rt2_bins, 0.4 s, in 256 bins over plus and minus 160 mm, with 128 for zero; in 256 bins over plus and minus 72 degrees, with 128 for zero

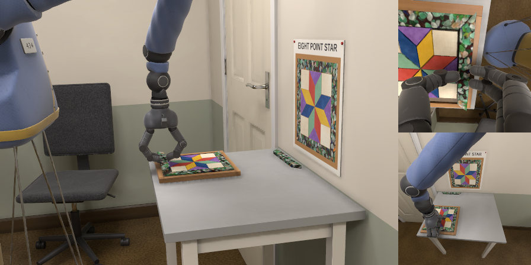R 500 95 38, 0 0 -100, -100 -10 0, 18, tips 0 -21 159, 15 19 160, -15 19 160. Base. Camera 536 -1298 446, 6 97 -22, 100 -7 -4

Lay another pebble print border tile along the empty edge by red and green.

0 131 129 121 128 128 128 251 128 128 128 128 128 128 128 128 128 128 128 128
